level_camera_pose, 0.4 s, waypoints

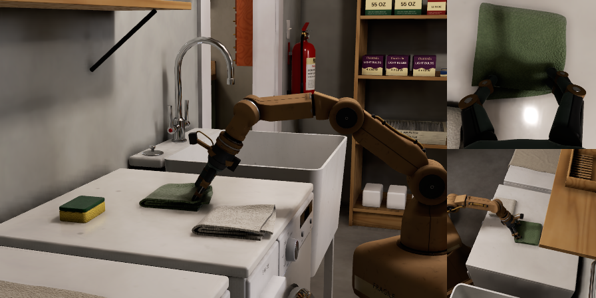R -59 387 1390, -52 85 13, 12 -7 99, 75, tips 0 -45 122, 10 44 123, -10 44 124. Camera 415, 0 20 98, 100 1 0
R485597598448585513512493599075t500500500i500500500m500500500

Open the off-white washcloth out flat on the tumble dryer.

R480597588443582508503492600076t500499500m500501499
